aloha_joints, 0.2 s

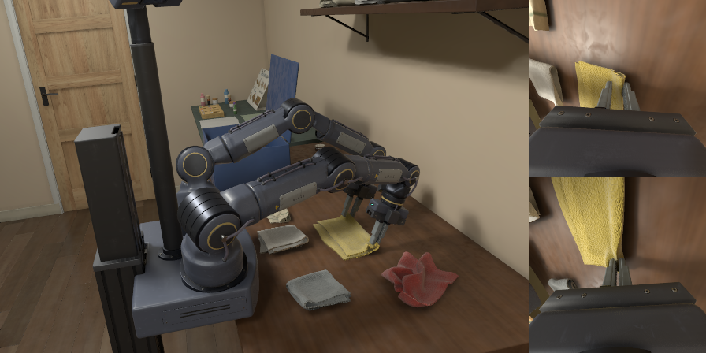R joints -20 91 0 24 -10 94 -64, 558 45 33, -40 0 -92, 92 0 -40, 4. L joints -3 72 -25 50 1 82 84, 556 257 33, -40 0 -91, 91 0 -40, 19. Torso joints 546. Base. Camera 20 -1136 711, 17 93 -33, 97 -21 -8
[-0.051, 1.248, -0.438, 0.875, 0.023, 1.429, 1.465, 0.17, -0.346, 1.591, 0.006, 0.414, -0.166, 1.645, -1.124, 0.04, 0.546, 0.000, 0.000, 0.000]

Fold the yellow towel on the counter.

[-0.053, 1.243, -0.438, 0.876, 0.024, 1.433, 1.465, 0.26, -0.350, 1.597, 0.004, 0.397, -0.167, 1.664, -1.121, 0.26, 0.546, 0.000, 0.000, 0.000]
